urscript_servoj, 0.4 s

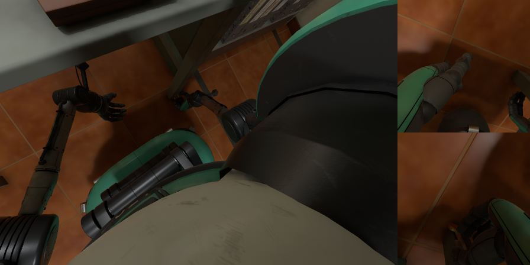R joints 23 11 8 34 52 -23 139, 333 -354 75, 75 -6 -66, -64 24 -73, 23, tips 15 28 124, 21 66 125, 4 65 126, -12 66 121, -28 69 109. L joints 39 2 -43 62 38 -67 85, 385 -91 253, -49 -76 -42, -23 -36 91, 0, tips 65 -96 79, 23 -80 105, 5 -84 111, -13 -79 106, -32 -69 91. Torso joints 5. Base. Head -40 62. Camera 246 -42 949, -14 -30 -94, -55 -77 33
servoj([0.3956, 0.1850, 0.1385, 0.5903, 0.9075, -0.4087, 2.4313]) # right
rq_move(194) # right
set_thumb([0.015, 0.028, 0.124]) # right
set_index([0.021, 0.066, 0.125]) # right
set_middle([0.004, 0.065, 0.126]) # right
set_ring([-0.012, 0.066, 0.121]) # right
set_little([-0.028, 0.069, 0.109]) # right
servoj([0.6865, 0.0323, -0.7507, 1.0833, 0.6644, -1.1718, 1.4817]) # left
rq_move(255) # left
set_thumb([0.065, -0.096, 0.079]) # left
set_index([0.023, -0.080, 0.105]) # left
set_middle([0.005, -0.084, 0.111]) # left
set_ring([-0.013, -0.079, 0.106]) # left
set_little([-0.032, -0.069, 0.091]) # left
set_torso([0.005])
set_base([0.000, 0.000, 0.0000])
set_head([-0.6992, 1.0811])

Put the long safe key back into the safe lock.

servoj([0.3800, 0.1804, 0.1401, 0.6043, 0.9080, -0.4052, 2.4304]) # right
set_thumb([0.015, 0.028, 0.125]) # right
set_index([0.021, 0.065, 0.126]) # right
set_middle([0.004, 0.066, 0.126]) # right
set_middle([0.004, -0.085, 0.112]) # left
set_ring([-0.013, -0.078, 0.106]) # left
set_little([-0.032, -0.069, 0.092]) # left
set_head([-0.7019, 1.0806])
